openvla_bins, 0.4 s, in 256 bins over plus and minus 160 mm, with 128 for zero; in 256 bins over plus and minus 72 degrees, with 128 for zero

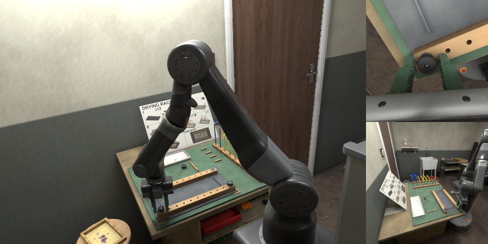R -81 320 941, 10 92 37, 99 -13 5, 33. Base. Camera 690, -10 -92 -37

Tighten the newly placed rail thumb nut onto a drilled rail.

128 128 128 119 51 97 1 128 128 128
